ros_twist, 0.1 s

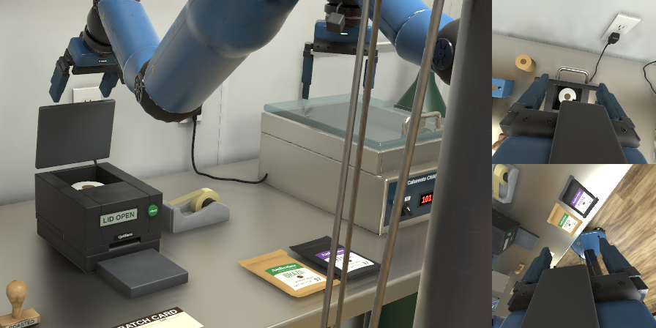R 626 124 348, 0 0 -100, 0 -100 0, 94. L 703 604 295, 42 41 -81, 71 -71 0, 94. Camera -661 171 620, 95 7 -31, 10 -99 7

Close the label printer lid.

right_twist: {linear: {x: 0.000, y: 0.000, z: 0.000}, angular: {x: 0.00, y: 0.00, z: 0.00}}
right_gripper: {position: 0.094}
left_twist: {linear: {x: 0.051, y: 0.057, z: 0.005}, angular: {x: 0.00, y: 0.00, z: 0.00}}
left_gripper: {position: 0.094}
